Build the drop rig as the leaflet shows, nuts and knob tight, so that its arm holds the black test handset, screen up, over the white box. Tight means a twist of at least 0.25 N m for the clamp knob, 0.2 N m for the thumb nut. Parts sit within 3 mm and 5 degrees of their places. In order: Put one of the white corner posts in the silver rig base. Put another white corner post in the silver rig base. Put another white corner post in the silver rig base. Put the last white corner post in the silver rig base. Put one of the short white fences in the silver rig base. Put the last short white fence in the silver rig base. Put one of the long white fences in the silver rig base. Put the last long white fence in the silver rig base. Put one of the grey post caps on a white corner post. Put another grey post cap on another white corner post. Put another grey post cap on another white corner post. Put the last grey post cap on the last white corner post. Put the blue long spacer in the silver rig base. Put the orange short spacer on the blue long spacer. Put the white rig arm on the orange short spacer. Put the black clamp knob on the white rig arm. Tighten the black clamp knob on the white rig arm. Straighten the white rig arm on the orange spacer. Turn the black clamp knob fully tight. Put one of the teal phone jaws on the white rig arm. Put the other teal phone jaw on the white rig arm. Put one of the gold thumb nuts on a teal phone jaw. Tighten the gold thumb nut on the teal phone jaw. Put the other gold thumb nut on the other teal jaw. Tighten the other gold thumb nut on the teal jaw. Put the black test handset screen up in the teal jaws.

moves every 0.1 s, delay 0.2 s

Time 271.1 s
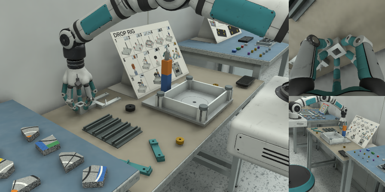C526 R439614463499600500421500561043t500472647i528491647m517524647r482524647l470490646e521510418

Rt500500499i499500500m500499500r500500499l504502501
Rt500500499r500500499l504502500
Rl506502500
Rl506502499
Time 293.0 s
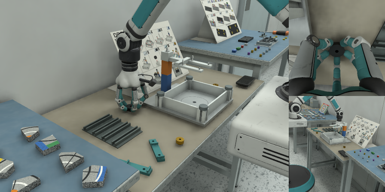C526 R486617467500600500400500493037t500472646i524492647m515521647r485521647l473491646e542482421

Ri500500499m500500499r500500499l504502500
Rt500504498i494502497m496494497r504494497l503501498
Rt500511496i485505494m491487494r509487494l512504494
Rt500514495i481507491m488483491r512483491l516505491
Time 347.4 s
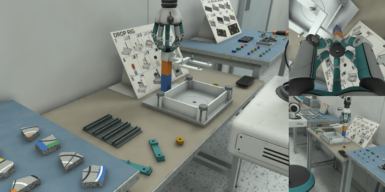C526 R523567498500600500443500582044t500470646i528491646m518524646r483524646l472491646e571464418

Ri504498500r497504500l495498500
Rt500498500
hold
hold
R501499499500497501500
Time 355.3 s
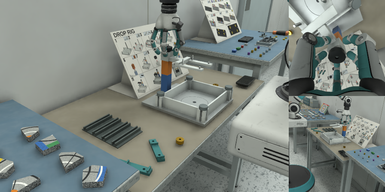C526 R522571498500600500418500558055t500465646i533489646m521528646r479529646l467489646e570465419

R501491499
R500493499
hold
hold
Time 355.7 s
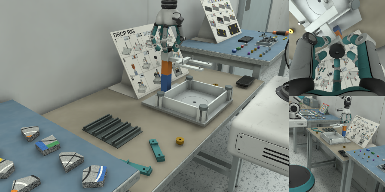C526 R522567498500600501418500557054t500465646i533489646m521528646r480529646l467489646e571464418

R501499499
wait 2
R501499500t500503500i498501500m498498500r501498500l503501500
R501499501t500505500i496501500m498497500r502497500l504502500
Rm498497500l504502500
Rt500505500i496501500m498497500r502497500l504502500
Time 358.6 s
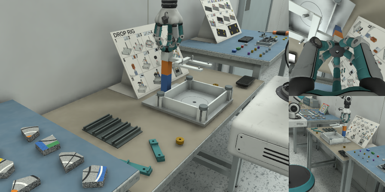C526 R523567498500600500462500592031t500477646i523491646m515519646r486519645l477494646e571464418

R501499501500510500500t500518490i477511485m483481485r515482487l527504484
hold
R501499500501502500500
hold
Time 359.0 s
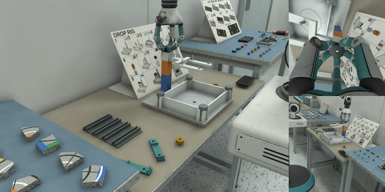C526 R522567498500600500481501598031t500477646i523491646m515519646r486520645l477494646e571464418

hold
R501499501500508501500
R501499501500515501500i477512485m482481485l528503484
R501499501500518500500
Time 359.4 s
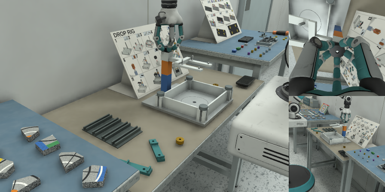C526 R522567498500600500481500598032t500478646i523491646m515519646r486520645l477494646e571464418

R501499501500518500500
R501499501500511500500
hold
R501499502501501500500
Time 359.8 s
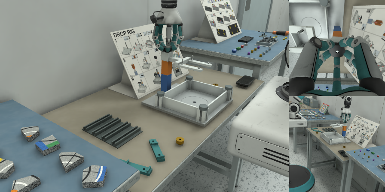C526 R522567498500600500505500600031t500478646i523491646m515519646r486520645l477494646e571464418

hold
Ri477513486r515483488l528502484
R501499501500501501500
R501499500500504501500
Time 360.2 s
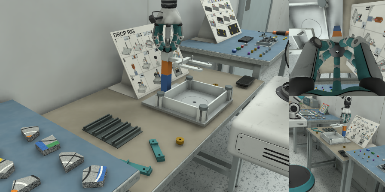C526 R522567498500600500509500600031t500477646i523491646m515519646r486520645l477494646e570464418

R501498499500508500500
R501498499501512500500i477513485m481482485
R501498499501515500500
R501498499500517500500
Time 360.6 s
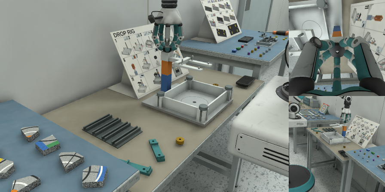C526 R522567498500600500514500599032t500478646i524491646m515520646r486520645l478494646e571464418

R501498499500517500500
R501498500500514501500
R501498500500510501500
R501498500500506500500
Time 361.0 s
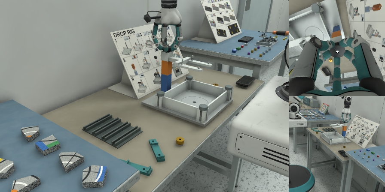C526 R522567498500600500537500593032t500478646i524491646m515520646r486520645l478494646e571464418

hold
Ri477514485m481483485l529501483
hold
hold
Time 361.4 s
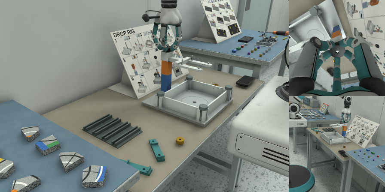C526 R522567498500600500545500589032t500478646i524491646m515520646r487520645l478495646e571464418

Rt501518490m480482485
hold
R501498500500499500500
R501498500500498500500
R501498500500497500500
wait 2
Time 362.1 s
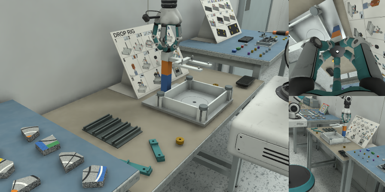C526 R522567498500600500543500590032t500478646i524492646m515520646r486520645l478494646e571464418

R501498499501493500500
R501498499501484500500
R502498499500476500500t501518490r517484488
R502498499500469500500t501518490i477509486m484479485r519485487l528504483
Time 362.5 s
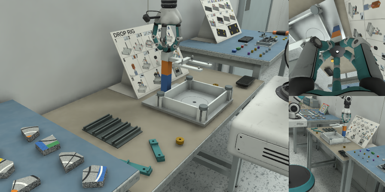C526 R522567498500600500537500593032t500478646i524493646m514521646r485519646l478493646e571464418

R502498500500465500500t501518490i476506486m486477485r521487488l526507484
R502498500500464500500i476502486m490475485r524489487l524511484
R501498500500464501500i473497486m492473485r526492488l520515486
R500497500500464501500i471493485m495471485r528495488l516519487
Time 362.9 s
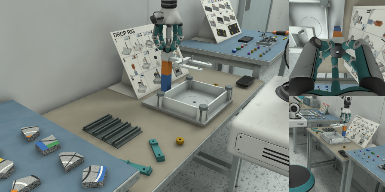C526 R523567498500600500495500600032t500478646i525501645m508525645r480515645l482488645e571464418

R499497500500464500500i470490485m497471486r529497489l515521487
R499497500500465500500t500518490i471489486m498471486r529497488l514522487
R498498499500471500500
R498498498500479500500
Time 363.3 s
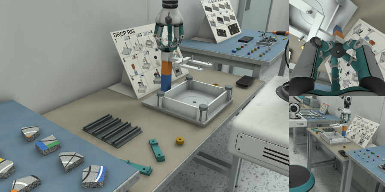C526 R523567498500600500445500584031t500479646i526500646m509525646r482515645l483488645e571464418

R497498496500489500500i470499484r522492488l516512488
R497498495500496500500i471503484m487474484r519491489l515508489
Rt501518490i471504484l515507491
R496498495
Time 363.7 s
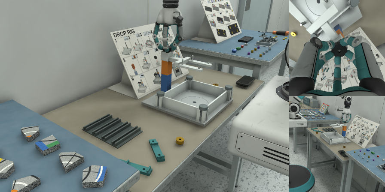C526 R524567499499600500422499563032t500479646i526490647m518522647r489519645l483498643e571464418

Rt501514493i478504489m489480489r510491493l511505494
Rt500505498i492501497m496493497r505498498l504502498
Rt500500499i500500501m500500501r500501500l500500499
Rt500500499i500499500m501500500l500501499
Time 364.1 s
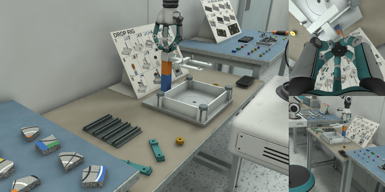C526 R524567499500600500421499562032t500478646i526490647m517522647r488519645l482498644e571464418

Rt500500499i500499500m502500500l500501499
Rt500501499i501499499m502501499r502501499
R498500497t500499500i504499500m502503500r502503499l500500499
Rt500493500i507499500m503505500r499507499l494497499
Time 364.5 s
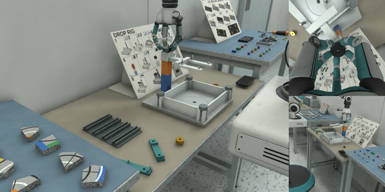C526 R523567499500600500421500562037t500475646i527489647m518523647r485520646l478497645e571464418

Rt500487500i509498500m505508500r495511500l488494500
Rt500485500i510498500m506509500r491513501l483491501
Rt500491500m504507500r493507501l487493501
Ri503500500m501503500r496502501l494496501
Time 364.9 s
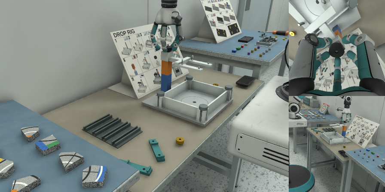C526 R522567498500600500421500562053t500466646i534488647m522529647r482528645l470493645e571464418

Rm499500500
Rl501500501
hold
R501501500500501500500
R501504501
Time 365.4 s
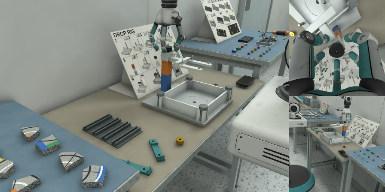C526 R522567498500600500421500562065t500460646i539487647m524533647r477533647l461487646e571464418

R501506501500501500500
R500507500500501500500
R500508499500501500500
R500509498
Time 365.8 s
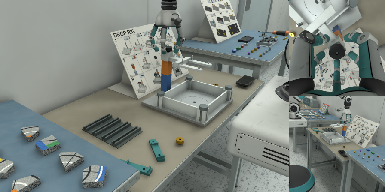C526 R522569499500600500422500563065t500460646i539487647m524533647r477533647l462487647e570464419

R501506498
R501503499
R501501500
hold
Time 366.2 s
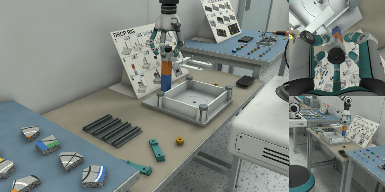C526 R522573498500600500423500564065t500460646i539487647m524533647r477533647l462487647e570465420

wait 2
Rt500503500i496502500m498497500r502497500l504501500
Rt500504500i494502500m497496500r503496500l505502500
Rt500504500m497496500r503496500l505502500
Rt500504501i494502500m497496500r503495500l505502500
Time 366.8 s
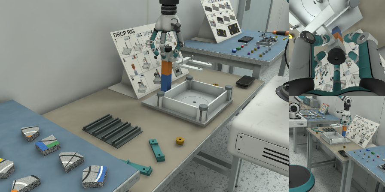C526 R522573498500600500423500564062t500461646i537488647m523532647r478531647l463488647e570465420

Rt500504501i494502500m497496500r503496500l505502500
Rt500505500i494502500m497496500r503496500l505502500
Rt500506500i494502500m497496500r503496500l505502500
Rt500506500i494502500m497495500r503495500l505501500
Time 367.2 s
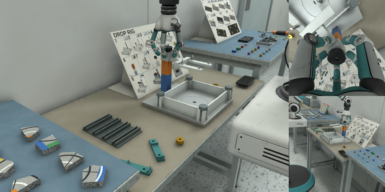C526 R522573498500600500423500564050t500466647i530490647m519527647r481526647l469490647e570465420

Rt500506500i494502500m497495500r500499500l505501500
Rt500506500i494502500m500500499l505501500
Rt500506499i494502499l501500499
Rt500502499i497501499m498497499r502497499l503501499
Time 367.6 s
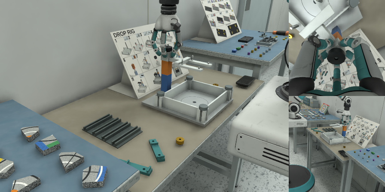C526 R522573498500600500423500564041t500474647i524492647m517524648r483524647l474491647e570465420

Rt500506496i489503494m492488495r507490495l511503495
Rt500511494i482505490m488482491r512483491l518505491
Ri483505491m489484492r510485492l517505492
Rt500512495i482505490m491484492r508485493l518505491
Rt500513494i480506489m491482491r508484492l520506490
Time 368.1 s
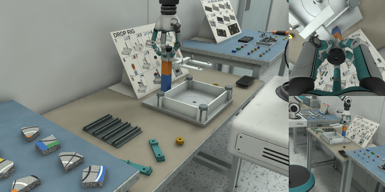C526 R522573498500600500423500564037t500476646i522493647m515523646r485523646l475492647e569465420

Rt500515493i478507488m491480490r508482491l522507489
hold
Ri478506487m492480490l522506488
Rr507481491
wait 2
Rm493479490
hold
R502499499500499500500m494479490r506481491
R502499499500498500500
R502499499500497500500
R502499499500497500500
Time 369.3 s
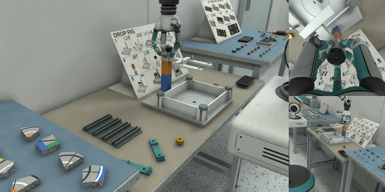C526 R522573498500600500422500563035t500476646i522493647m514522646r486522646l476492646e569465420

R502498499500497500500m495478490r505481491
R502498499500497500500
R502498499500496500500
R503498499500496500500
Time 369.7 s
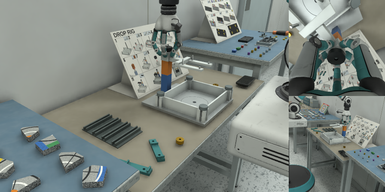C526 R522573498500600500420500560035t500476646i522494647m514523646r485522646l476492646e570465420

Rt500515492i477505487m497478490l522508488
R503498499500498500500
hold
Rm498477490l522509488
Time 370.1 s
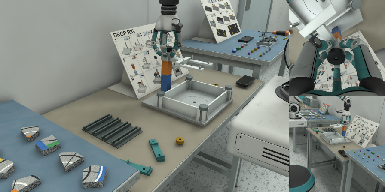C526 R522573498500600500418500557035t500476646i522494647m513523646r485522646l476492646e570465420

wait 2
R501498500m499476490r504482491
R500498500500498500500
hold
R501498500500498500500
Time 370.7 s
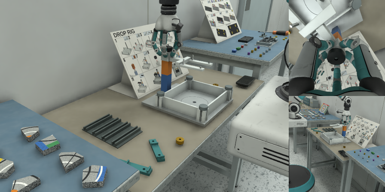C526 R522573498500600500417500556035t500476646i522494647m514522646r485521646l476492647e570465420

hold
hold
Ri476504486m500477490r504483492l522510487
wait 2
Rt500508496i488502494m497490496r502491497l511505495
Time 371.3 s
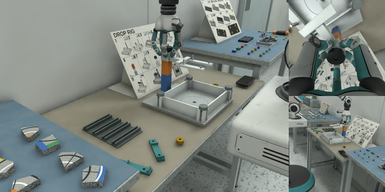C526 R522573498500600500416500555035t500476646i522493647m513522646r485521646l476492647e569465420

Rt500501500i500501500m499500500r500499500l500499500
Rt500499500i501500500m500501500r500501500
Rm501500500r500501500l500499500
R501499500t500499499i500499499m502500499r499500499l500500499
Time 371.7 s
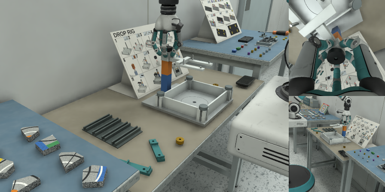C526 R522573498500600500416500555036t500475647i523493647m513523646r484522646l475492647e569465420

Ri500499499r499500499l499500499
Rt500495499i504498499m504503499r496503499l495499499
Rt500491500i510496499m507506500r494507500l492498500
Ri511495499m508506500r495507501
Ri507497500m504503501
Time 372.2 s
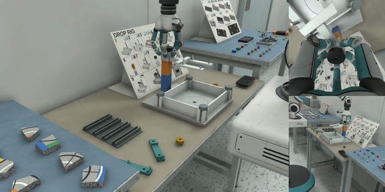C526 R522573499500600500416500554041t500472646i525492647m515525646r483523645l473491646e569465420

Rr499502500
Rr500500501
Ri499500500m500499500
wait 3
R501499499500504500500t500503500i498501500m498497500r503496499l503501500
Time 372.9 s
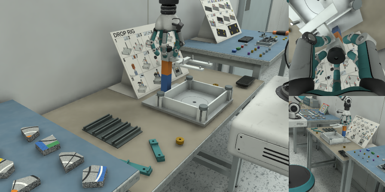C526 R522573499500600500416500554057t500464646i534488646m522529647r479529647l466489647e569465420

R502499499500508500500t500505500i496502500m497496500r504495499l505502500
R502499499500506500500m497496500
Rt500505500i496501500m497496500r503496500l505502500
Rt500504500i496501500m497496500r502496500l505502500
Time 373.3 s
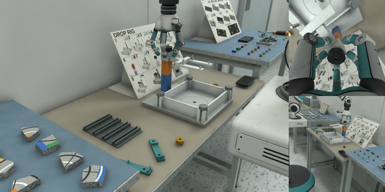C526 R522573498500600500420500560049t500467646i532490646m520527647r481526646l469490647e569465420

Rt500504500i496501500m497496500r499500500l505501500
Rt500504500i496501500m499500500r499501500l505501500
Rt500504500i496502500m500500499l505501500
Rt500504500i496502500l500500499
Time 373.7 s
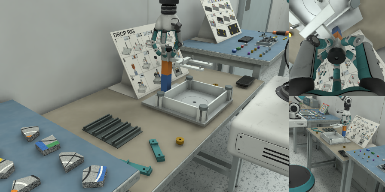C526 R522573499500600500420500560042t500472646i528491646m517524647r482524647l474492647e569465420

Rt500505500i496502500l500500499
Rt500501500i499500500m499498500r501499500l503501499
R500500500501499500500t500505497i492502496m494491496r506492496l512503496
R500500500501497500500t500510495i486504493m491486493r510486493l518505492
R500499499500496500500t500511495i486504493
